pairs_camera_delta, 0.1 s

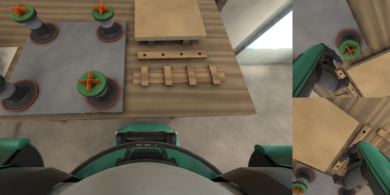R 128 -311 267, -86 8 50, 50 30 81, 20, tips 15 23 124, 15 71 125, 7 43 74, -10 40 66, -22 39 59. L -170 -334 274, 85 0 53, 50 -35 -79, 21, tips 15 -22 124, 15 -72 125, 6 -43 74, -10 -40 66, -21 -39 60. Base. Head 0 55. Camera 343, 0 -30 -95

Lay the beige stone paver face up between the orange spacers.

R: position x=+0 y=+0 z=+0 grip=+1 thumb thumb_x=+0 thumb_y=+0 thumb_z=+0 index index_x=+0 index_y=+0 index_z=+0 middle middle_x=-1 middle_y=+0 middle_z=+0 ring ring_x=+0 ring_y=+0 ring_z=+0 little little_x=+0 little_y=+0 little_z=+0 | L: position x=-1 y=+0 z=+0 rotation rx=+0.0 ry=-0.1 rz=+0.1 grip=+1 thumb thumb_x=+0 thumb_y=+0 thumb_z=+0 index index_x=+0 index_y=+0 index_z=+1 middle middle_x=+0 middle_y=+0 middle_z=+0 ring ring_x=+0 ring_y=+0 ring_z=+0 little little_x=+0 little_y=+0 little_z=+0 | base forward=+7 left=-50 turn_left=-0.8
